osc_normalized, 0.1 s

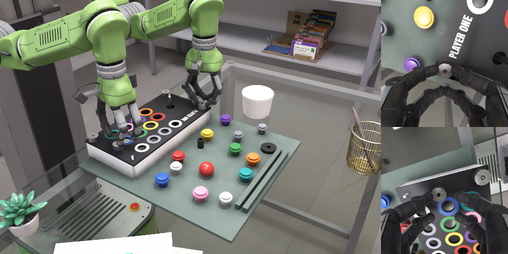R 390 -113 82, 0 0 -100, -96 28 0, 31, tips 18 -24 147, 18 23 147, -18 24 147, -18 -24 147. L 460 139 71, 0 0 -100, -97 -25 0, 16, tips 18 16 145, 18 -16 145, -18 -4 145, -18 5 145. Base. Camera 912 -600 551, -47 69 -55, 84 55 -2

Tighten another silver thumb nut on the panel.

[0.017, -0.003, -0.030, 0.000, 0.000, 0.000, 0.50, 0.000, 0.000, 0.000, 0.000, 0.000, 0.000, 0.000, 0.000, 0.000, 0.000, 0.000, 0.000, 0.000, 0.000, 0.000, 0.000, 0.000, 0.000, 0.99, 0.000, 0.000, 0.000, 0.000, 0.000, 0.000, 0.000, 0.000, 0.000, 0.000, 0.000, 0.000, 0.000, 0.000, 0.000]
